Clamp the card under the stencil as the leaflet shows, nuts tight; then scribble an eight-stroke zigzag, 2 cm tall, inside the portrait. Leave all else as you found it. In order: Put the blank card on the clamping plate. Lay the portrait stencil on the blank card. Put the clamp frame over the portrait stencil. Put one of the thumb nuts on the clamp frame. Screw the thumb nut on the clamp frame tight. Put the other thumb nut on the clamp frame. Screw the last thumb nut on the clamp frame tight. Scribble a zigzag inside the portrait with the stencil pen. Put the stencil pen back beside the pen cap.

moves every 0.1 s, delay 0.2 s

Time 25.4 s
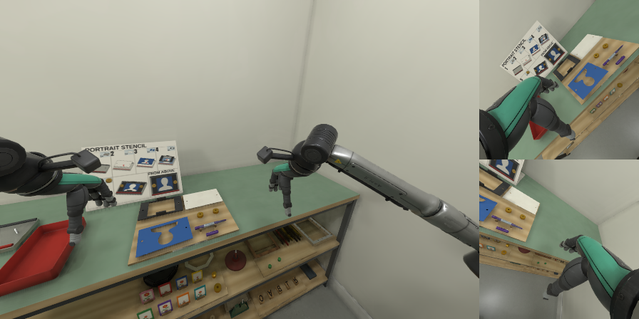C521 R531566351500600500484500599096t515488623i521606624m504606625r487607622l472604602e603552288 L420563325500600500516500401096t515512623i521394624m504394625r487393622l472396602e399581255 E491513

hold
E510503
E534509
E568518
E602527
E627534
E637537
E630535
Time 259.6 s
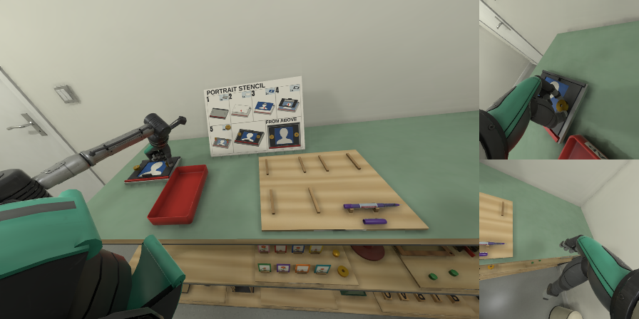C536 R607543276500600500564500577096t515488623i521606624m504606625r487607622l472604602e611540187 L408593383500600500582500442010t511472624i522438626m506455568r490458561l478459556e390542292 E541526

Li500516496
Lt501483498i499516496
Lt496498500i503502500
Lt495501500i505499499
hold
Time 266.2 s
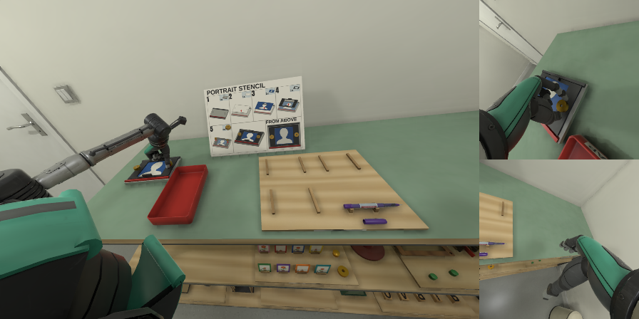C536 R607543276500600500564500577096t515488623i521606624m504606625r487607622l472604602e611540187 L408593383500600500582500442006t499469624i532440626m506455569r490458561l478459556e390542292 E541526

Lt516506500i485495500
Lt512501499i490500499
L500500500t505492498i496508498
Lt502486497i501514497
Lt500485497i502515497
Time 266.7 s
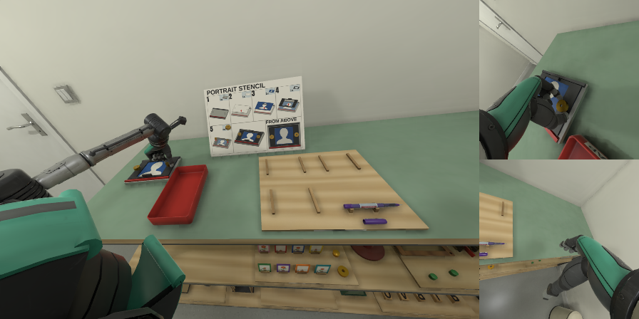C536 R607543276500600500564500577096t515488623i521606624m504606625r487607622l472604602e611540187 L408593383500600500582500442017t518476624i516433625m506455569r490458561l478459556e390542292 E541526

Lt497487497
Lt497487497i503514496
Lt496486497
Lt496485497i505515495
Lt496484497i504515495
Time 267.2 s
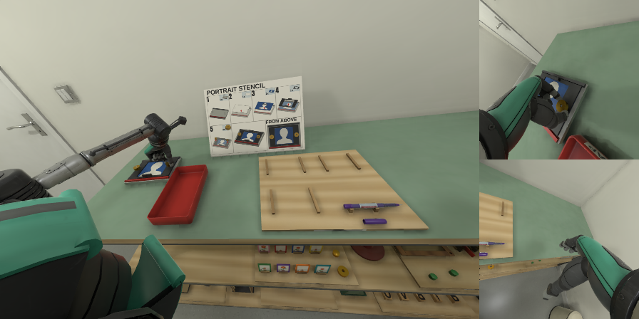C536 R607543276500600500564500577096t515488623i521606624m504606625r487607622l472604602e611540187 L408593383499600500582500442012t516473624i517437626m506455569r490458561l478459556e390542292 E541526

Lt497483497i504516495
Lt498482497i501516495
Lt500482497i500516495
hold
Lt496499500i503501500
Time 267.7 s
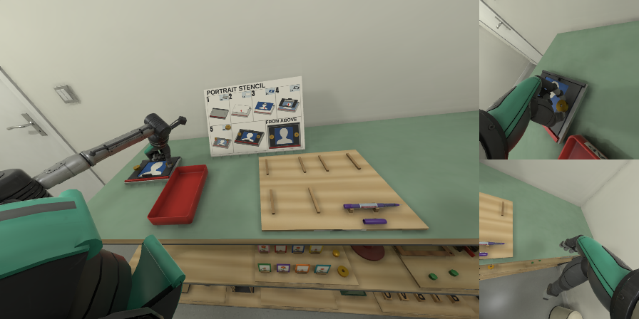C536 R607543276500600500564500577096t515488623i521606624m504606625r487607622l472604602e611540187 L408593383500600500582500442006t505469624i527440626m506455569r490458561l478459556e390542292 E541526

Lt495502500i504498500
Lt497504500i502497500
Lt504507500i497494500
Lt512508500i489492500
Lt517507500i485493500
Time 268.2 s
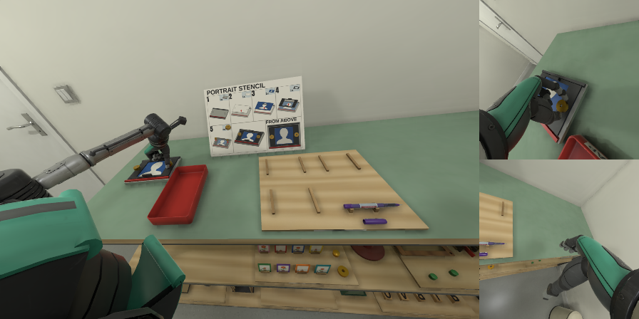C536 R607543276500600500564500577096t515488623i521606624m504606625r487607622l472604602e611540187 L408593383500600500582500442007t499470624i532440625m506455569r490458561l478459556e390542292 E541526

Lt514503500i487498500
Lt508496499i494505499
Lt503488498i499513498
Lt501484497i502516497
Lt497486497i502514497
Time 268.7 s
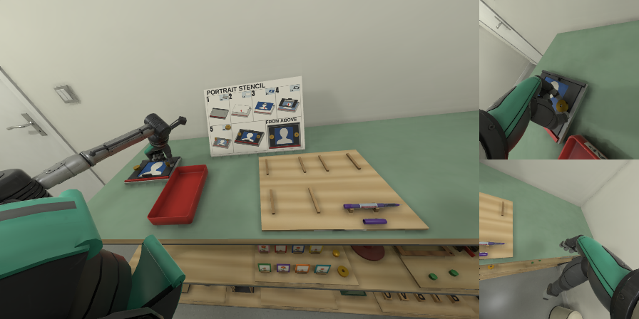C536 R607543276500600500564500577096t515488623i521606624m504606625r487607622l472604602e611540187 L408593383500600500582500442014t518474624i516436625m506455569r490458561l478459556e390542292 E541526

Li503514496
Lt496486496
Lt496485496i504515495
Lt496484496i504515495
Lt496483497i504516495
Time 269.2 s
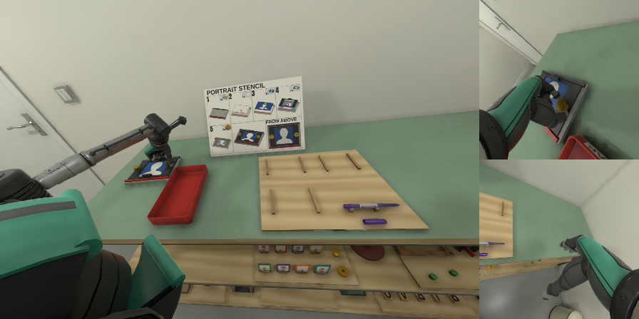C536 R607543276500600500564500577096t515488623i521606624m504606625r487607622l472604602e611540187 L408593383499600500582500442012t514473624i518437626m506455569r490458561l478459556e390542292 E541526

Lt498482497i503516495
Lt499482497i501516495
Li499516495
Lt496497500i502502500
Lt496501500i504499500
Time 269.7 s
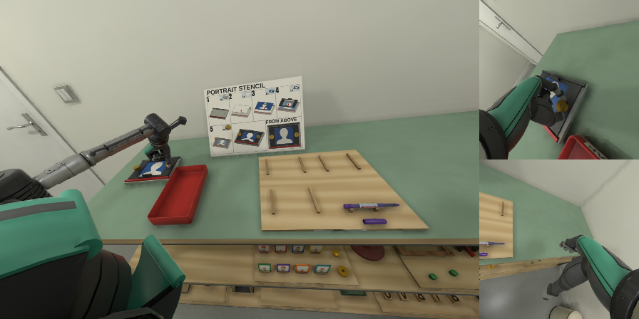C536 R607543276500600500564500577096t515488623i521606624m504606625r487607622l472604602e611540187 L408593383499600500582500442006t505469624i528441625m506455569r490458561l478459556e390542292 E541526

Lt496503500i503497500
Lt501505500i499495500
Lt509508500i492493500
Lt515508500i485493500
Lt516505500i485495500
